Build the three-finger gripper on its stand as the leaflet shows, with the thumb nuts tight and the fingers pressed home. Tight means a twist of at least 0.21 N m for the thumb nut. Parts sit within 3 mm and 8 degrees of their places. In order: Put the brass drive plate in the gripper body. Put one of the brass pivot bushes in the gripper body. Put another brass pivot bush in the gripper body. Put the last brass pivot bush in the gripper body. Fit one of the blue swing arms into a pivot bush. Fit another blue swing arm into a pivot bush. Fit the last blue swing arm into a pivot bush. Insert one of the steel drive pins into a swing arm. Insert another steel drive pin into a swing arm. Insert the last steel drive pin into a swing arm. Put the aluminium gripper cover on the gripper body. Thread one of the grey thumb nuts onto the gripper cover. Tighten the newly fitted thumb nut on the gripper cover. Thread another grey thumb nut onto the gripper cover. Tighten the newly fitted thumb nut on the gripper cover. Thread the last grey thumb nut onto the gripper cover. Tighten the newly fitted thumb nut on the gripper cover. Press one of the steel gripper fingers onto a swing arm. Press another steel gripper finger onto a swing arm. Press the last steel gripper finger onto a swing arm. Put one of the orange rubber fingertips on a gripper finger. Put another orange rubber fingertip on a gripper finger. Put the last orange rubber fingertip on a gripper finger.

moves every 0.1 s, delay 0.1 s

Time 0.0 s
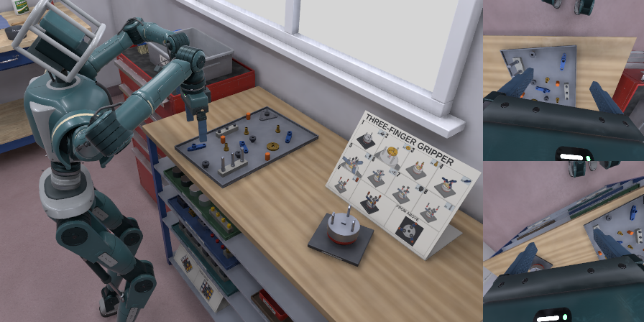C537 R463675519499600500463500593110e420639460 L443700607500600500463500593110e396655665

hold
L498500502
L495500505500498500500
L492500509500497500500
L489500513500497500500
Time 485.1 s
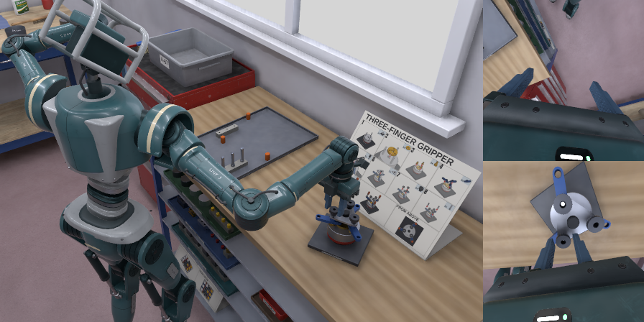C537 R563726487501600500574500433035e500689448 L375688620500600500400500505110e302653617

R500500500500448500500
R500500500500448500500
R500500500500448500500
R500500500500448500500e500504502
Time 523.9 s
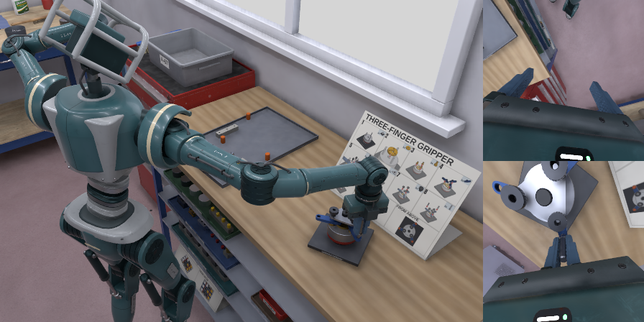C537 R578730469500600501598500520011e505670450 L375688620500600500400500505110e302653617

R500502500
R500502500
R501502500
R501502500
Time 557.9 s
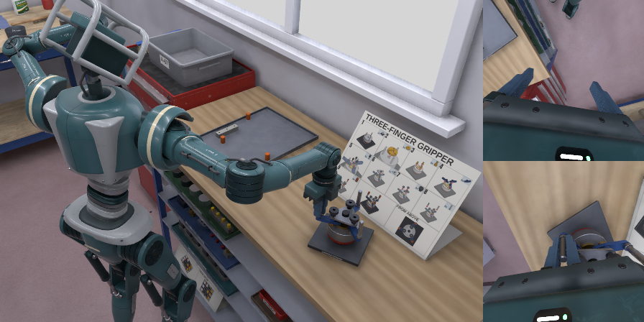C537 R553733490500600501577500564011e497663443 L375688620500600500400500505110e303654618

hold
hold
R501500500
hold
hold
hold
R500500500
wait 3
R500500500500500500519
hold
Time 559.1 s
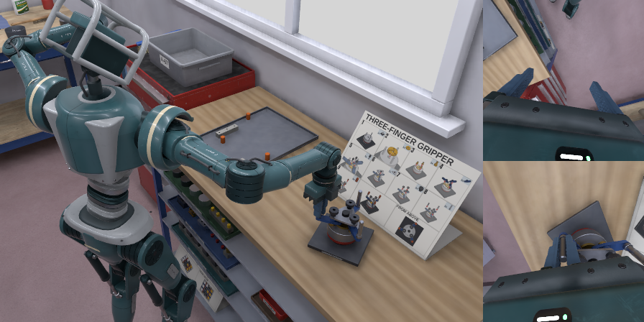C537 R553733490499600501577500564011e497663443 L375687620500600500400500505110e303654618

hold
hold
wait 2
R500497500
R500493500
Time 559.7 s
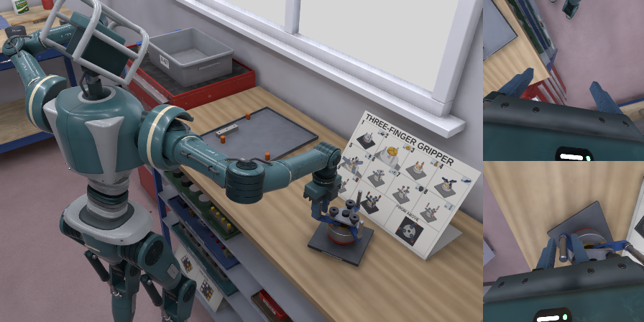C537 R553733490499600501577500564030e497663443 L375688620500600500400500505110e303654617

R499486500
R499479500
R500471500
R500465502
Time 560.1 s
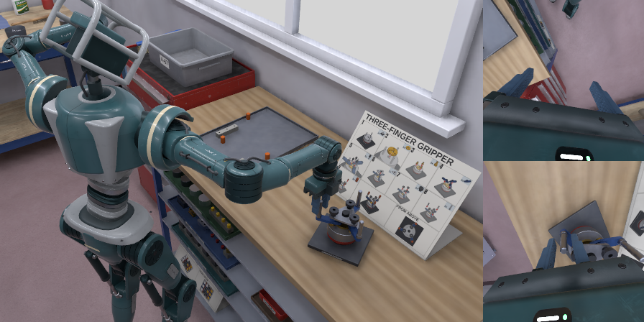C537 R553726490500600501577500564030e496662443 L375688620500600500400500505110e303654617

R498462509500502501500e502500502
R495465517500504500506
R491480529500505500500
R487498538500505500500
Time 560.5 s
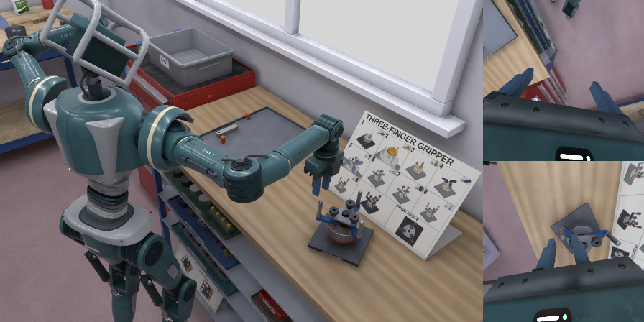C537 R552711494500600501579499562034e496661443 L375688620500600500400500505110e303655617

R485507542500505501500
R485509542500506500500
R485510542500506500500
R486511543501506500500
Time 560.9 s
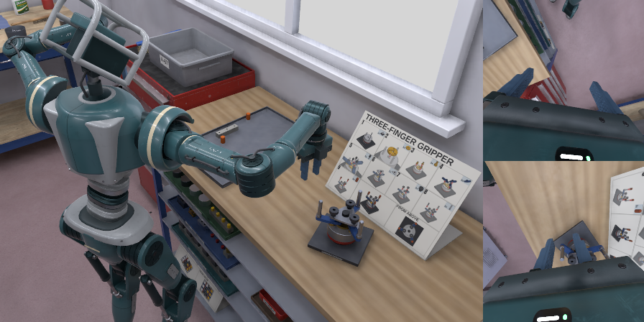C537 R546712512500600501584500555036e504663450 L375687620500600500400500505110e303655618

R487511543501506500500
R487510543500505500500
R487511543500505500500
R486512544500506500500
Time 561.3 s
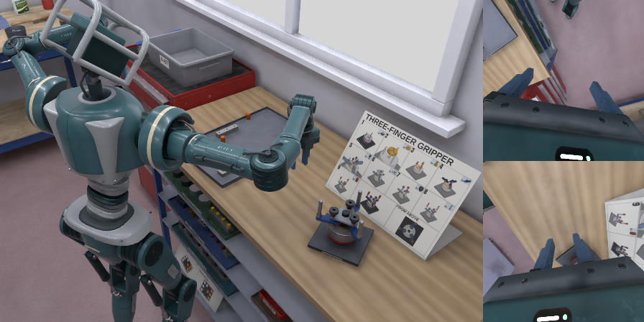C537 R540716531500600501588500547036e513668461 L375687620500600500400500505110e303655618

R486510544501506500500
R486509542501506500500e514513536
R486510542500506500500
R485511542500505500500
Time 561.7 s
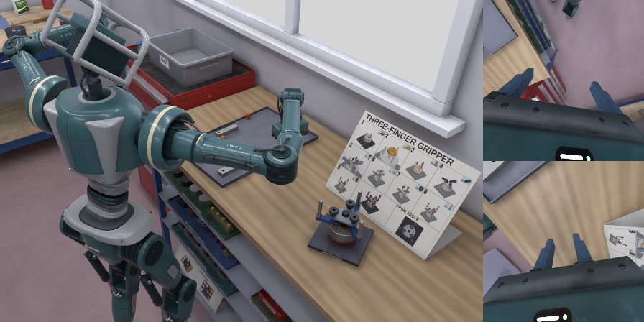C537 R534721551500600501592500539036e521675477 L375687620500600500400500505110e303654618

R485511542500505500500e507513540
R487509542500506500500
R486510542501506500500
R485512542501505500500
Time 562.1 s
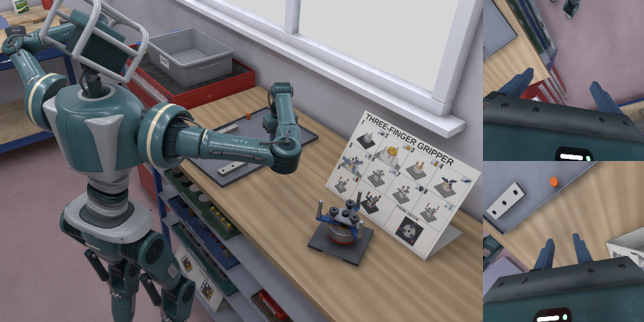C537 R528725570499600501595500531036e524681495 L375687620500600500400500505110e302653617

R487516540500505499500
R489520536500505499500e496509534
R491526527501504500500
R494530517
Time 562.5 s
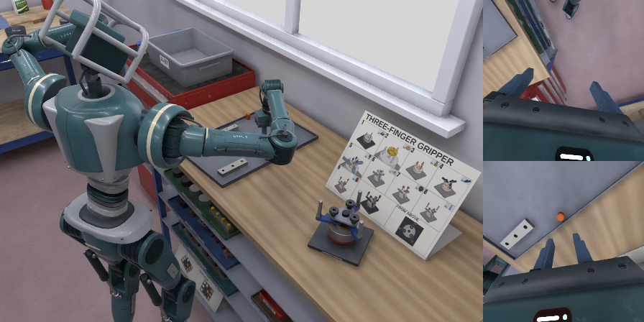C537 R522733587500600501597500523036e523686513 L375688620500600500400500505110e303654617

R497529508
R499524502
R501517500
R501511500
